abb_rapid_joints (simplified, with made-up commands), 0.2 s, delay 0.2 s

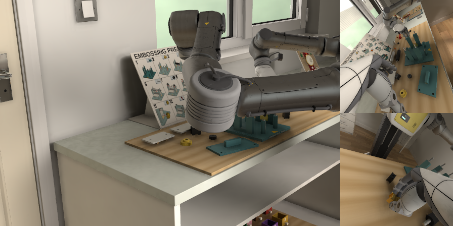R joints 69 47 -54 79 117 -103 -92, 632 -205 807, 0 0 -100, -79 62 0, 14, tips 16 36 134, 24 66 135, 6 66 136, -11 60 132. L joints 52 78 -26 120 104 -74 -5, 563 282 960, 0 0 -100, -50 87 0, 104, tips 9 10 133, 25 -112 135, 6 -113 135, -11 -113 131. Torso joints 555. Base. Camera -283 1229 1281, 69 -67 -29, -70 -71 -3
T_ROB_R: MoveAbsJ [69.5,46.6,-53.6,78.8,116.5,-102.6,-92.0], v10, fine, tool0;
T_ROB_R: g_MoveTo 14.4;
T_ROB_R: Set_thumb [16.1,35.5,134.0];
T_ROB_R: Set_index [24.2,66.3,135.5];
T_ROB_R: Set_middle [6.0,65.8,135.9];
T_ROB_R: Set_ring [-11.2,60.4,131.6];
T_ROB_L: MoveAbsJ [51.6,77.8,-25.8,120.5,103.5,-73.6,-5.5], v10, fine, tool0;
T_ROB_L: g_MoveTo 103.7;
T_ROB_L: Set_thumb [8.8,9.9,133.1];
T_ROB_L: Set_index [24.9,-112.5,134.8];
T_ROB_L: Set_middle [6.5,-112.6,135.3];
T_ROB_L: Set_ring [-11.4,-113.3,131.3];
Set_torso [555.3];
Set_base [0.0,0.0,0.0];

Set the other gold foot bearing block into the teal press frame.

T_ROB_R: MoveAbsJ [75.6,49.2,-52.0,87.4,120.2,-97.8,-73.4], v300, fine, tool0;
T_ROB_R: g_MoveTo 0.0;
T_ROB_R: Set_thumb [16.1,48.5,130.1];
T_ROB_R: Set_index [23.4,59.3,133.5];
T_ROB_R: Set_middle [5.9,60.8,133.9];
T_ROB_R: Set_ring [-11.2,60.3,131.6];
T_ROB_L: MoveAbsJ [51.5,77.8,-25.8,120.5,103.4,-73.6,-5.5], v10, fine, tool0;
Set_base [-0.1,0.1,0.0];
